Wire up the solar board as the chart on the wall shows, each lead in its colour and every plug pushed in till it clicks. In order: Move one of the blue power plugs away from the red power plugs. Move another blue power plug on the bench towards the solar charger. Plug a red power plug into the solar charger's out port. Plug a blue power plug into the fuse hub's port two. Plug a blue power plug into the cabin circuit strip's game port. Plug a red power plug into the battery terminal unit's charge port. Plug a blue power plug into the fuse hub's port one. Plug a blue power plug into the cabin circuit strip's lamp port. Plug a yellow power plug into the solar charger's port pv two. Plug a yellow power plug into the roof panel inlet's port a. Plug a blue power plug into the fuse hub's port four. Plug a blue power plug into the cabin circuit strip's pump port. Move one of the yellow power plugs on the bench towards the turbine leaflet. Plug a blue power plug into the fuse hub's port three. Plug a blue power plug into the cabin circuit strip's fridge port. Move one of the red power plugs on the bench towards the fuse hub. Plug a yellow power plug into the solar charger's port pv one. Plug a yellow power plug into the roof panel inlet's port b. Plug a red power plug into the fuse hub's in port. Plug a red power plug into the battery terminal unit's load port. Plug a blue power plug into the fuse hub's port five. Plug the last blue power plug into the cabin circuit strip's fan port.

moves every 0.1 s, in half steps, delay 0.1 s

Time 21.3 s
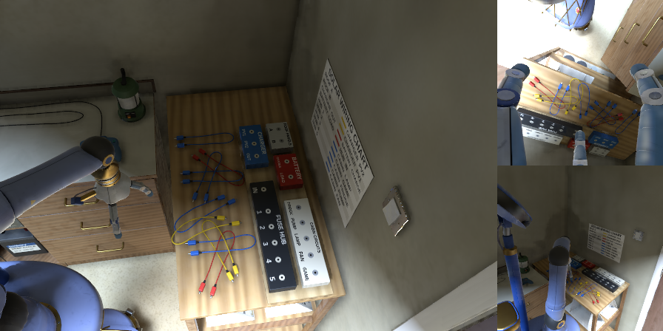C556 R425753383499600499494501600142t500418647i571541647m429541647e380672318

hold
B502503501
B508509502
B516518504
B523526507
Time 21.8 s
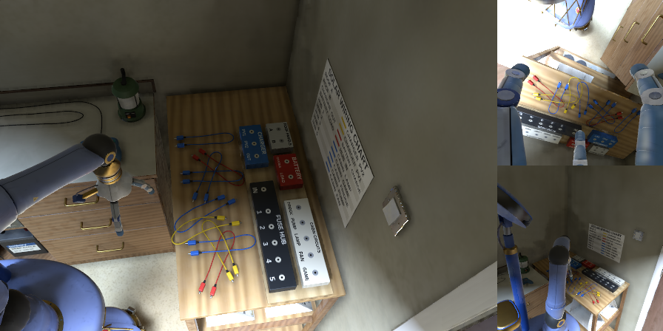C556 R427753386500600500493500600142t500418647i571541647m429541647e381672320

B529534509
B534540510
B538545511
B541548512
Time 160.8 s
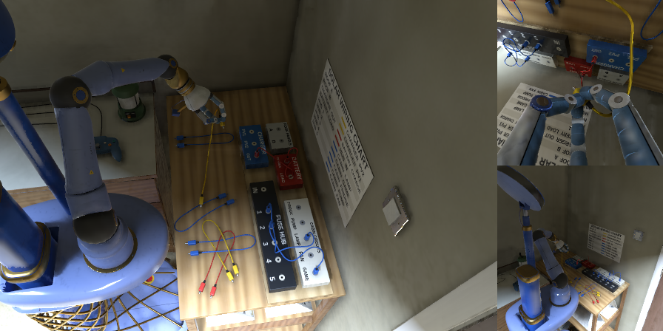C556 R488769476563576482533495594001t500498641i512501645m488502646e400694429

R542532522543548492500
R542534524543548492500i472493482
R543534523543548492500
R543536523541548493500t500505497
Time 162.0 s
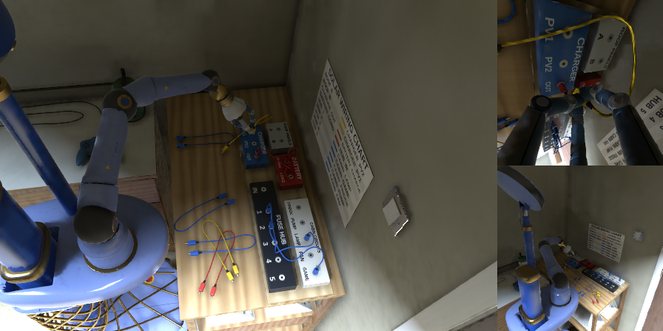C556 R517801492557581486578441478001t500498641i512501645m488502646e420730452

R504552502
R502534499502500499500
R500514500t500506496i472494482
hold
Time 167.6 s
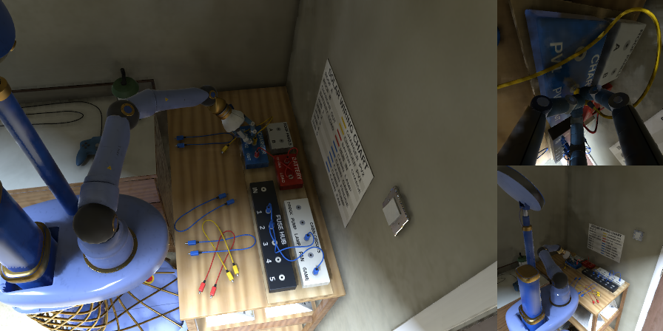C556 R517814493565574483570433477000t500499640i511501645m489500645e416742455

R497500500499500491500
R496502501499500488500
R496506501
R497508500
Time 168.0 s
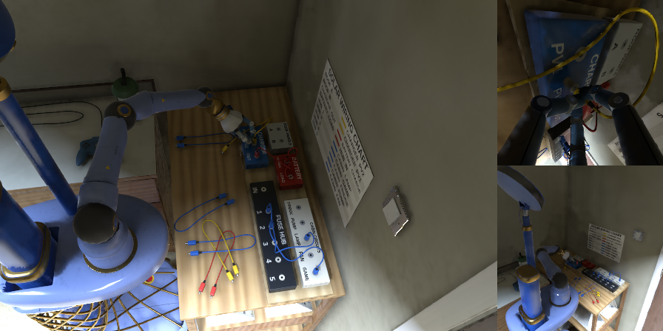C556 R516814493570570483566428477000t500499640i511501645m489500645e414744456

R500512500
R500514500
R500516500
R502514499
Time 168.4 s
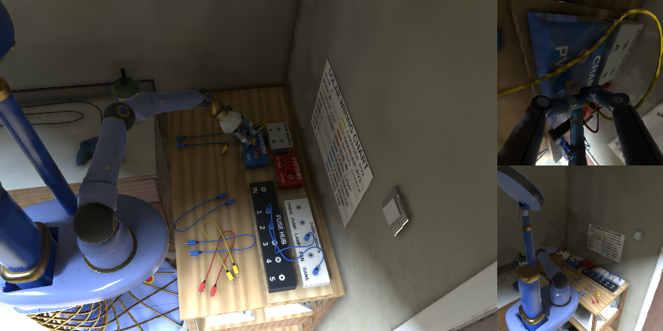C556 R516816493570569483565428477000t500499640i511501645m489500645e413745456

R502512499
hold
hold
hold
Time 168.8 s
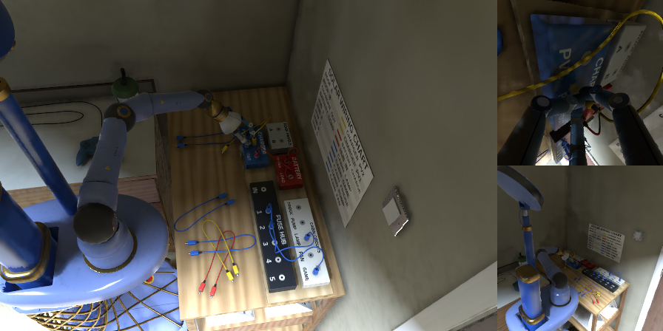C556 R516817493570569483566428477000t500499640i511501645m489500645e413746456

R502504499500500500500
hold
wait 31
R502498499
R502492499
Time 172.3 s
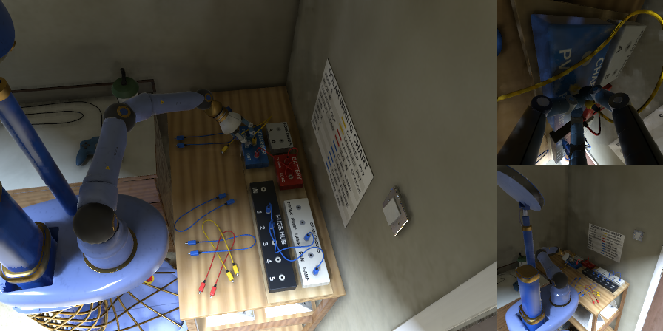C556 R516817493570569483565428477000t500499640i511501645m489500645e413746456

R500486500
R498482501
R497482502
R498486501
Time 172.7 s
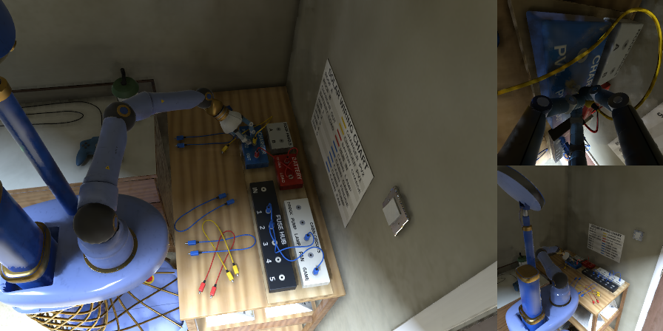C556 R516814493570569483566428477000t500499640i511500645m489499645e413744456

R500492500
hold
hold
hold
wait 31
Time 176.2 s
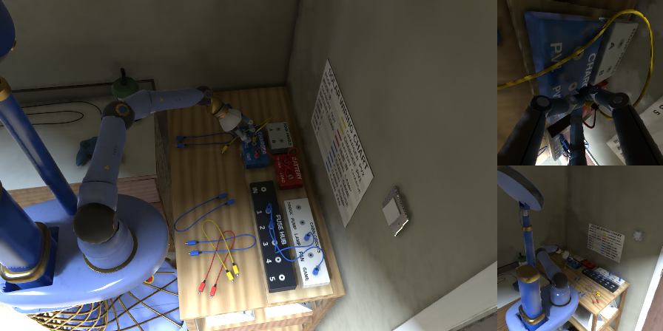C556 R516813494570569483566428477000t500499640i511500645m489499645e413743456

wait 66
R499502498498500497500
R499504498497500492500
R500506500497500490500
R499506498495500489500
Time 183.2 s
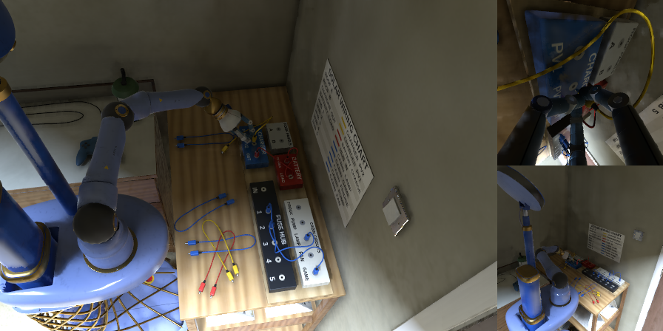C556 R516813493572567482564426478000t500499640i511500645m489499645e411745456

R498506501497500492500
R500508500i476492484
R500508497
R499508498
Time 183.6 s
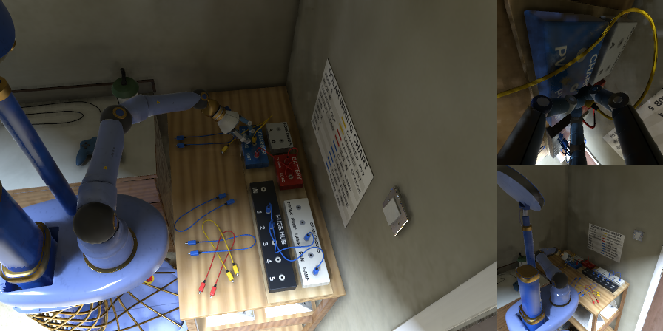C556 R516815493575563481560422479000t500499640i511500645m489499645e410749456

R500508500
R500510500
hold
R500498500
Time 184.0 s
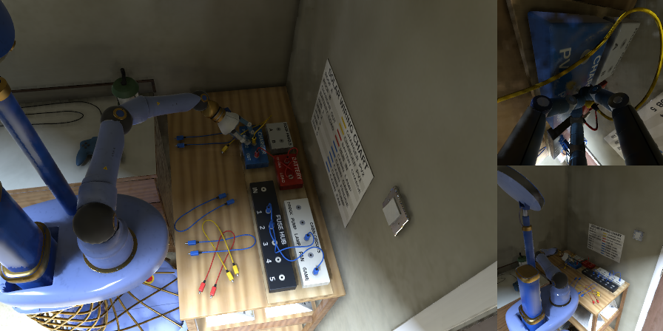C556 R516816493575563481559422479000t500499640i511501645m489500645e410750456

hold
R502498499
hold
hold
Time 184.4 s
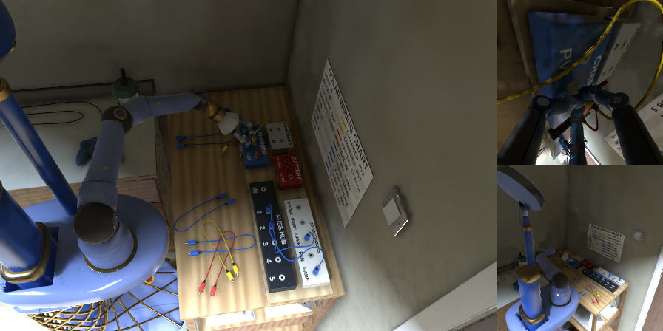C556 R516816493575563481560422479000t500499640i511500645m489499645e410750456

hold
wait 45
R500502500
hold
R500504500
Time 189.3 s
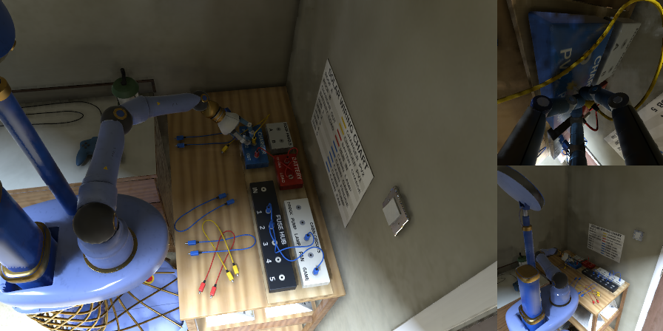C556 R516816493575563481560422479000t500499640i511500645m489500645e410750456

R502504499
R502504499
hold
hold
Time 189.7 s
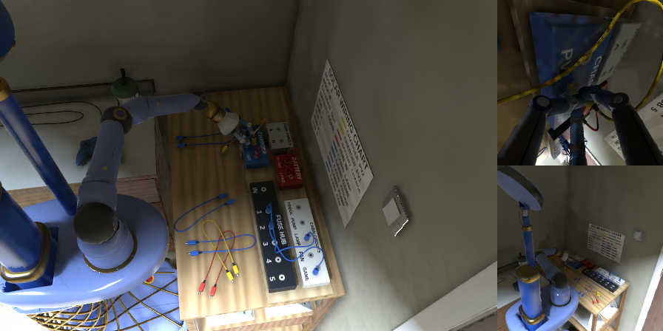C556 R516816493575563481559422479000t500499640i511500645m489500645e410750456

hold
hold
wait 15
R503502498
hold
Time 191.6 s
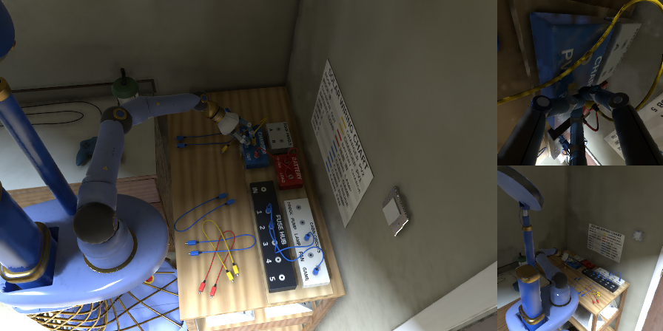C556 R516816493575563481559422479000t500499640i511500645m489500645e410750456

R503504498
R502506499
R502508499
hold
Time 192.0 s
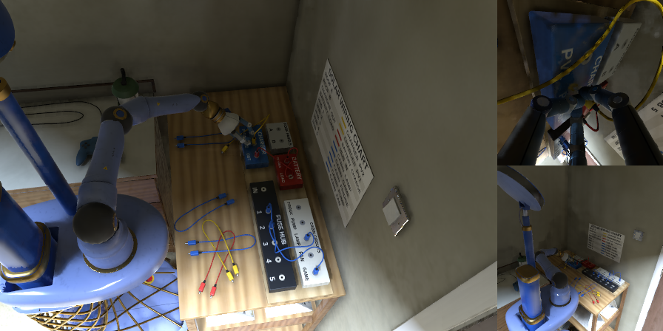C556 R516817493575563481559422479000t500499640i511500645m489500645e410750456

hold
hold
hold
hold
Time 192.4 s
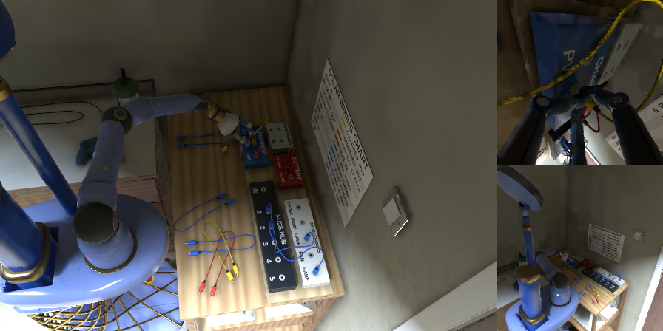C556 R516817493575563481559422479000t500499640i511500645m489499645e410751456

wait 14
Ri477491484m523491484
R503500500500500503500t500501499i482493488m518494488
R506492498502498516500t500490503i495501496m505501496
R510484497505496531500t500481506i506507501m495510501
R512480496505494538500t500481507i509509502m492512502
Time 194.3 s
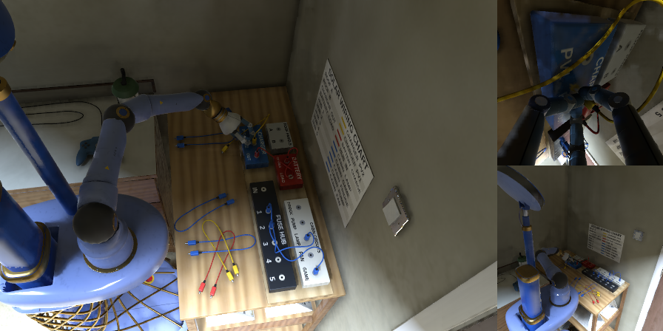C556 R516816493570569482566428479001t500496640i511500644m489499644e412748456

R510480497505494538500i508508503m492508503
R507486500505498524500i505507502m495505502
R502494499501500509500i501504500
Ri500502500m500501500
